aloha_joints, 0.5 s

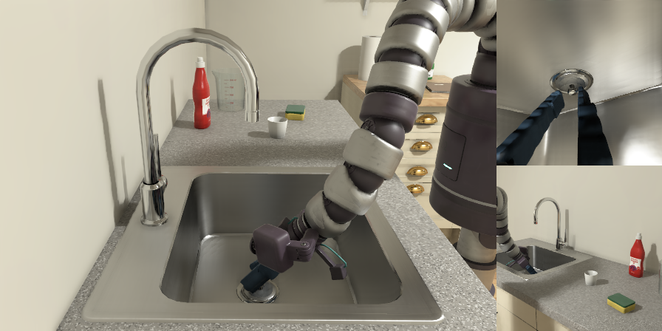R joints -4 30 -27 13 -59 15 125, 638 287 27, 57 -21 -80, 34 94 0, 33. Torso joints 310. Camera 643 985 588, 0 -92 -39, -100 -1 0
[-0.073, 0.528, -0.470, 0.235, -1.028, 0.258, 2.181, 0.29, 0.310]

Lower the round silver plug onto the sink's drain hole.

[-0.108, 0.484, -0.476, 0.263, -0.917, 0.233, 2.159, 0.38, 0.310]
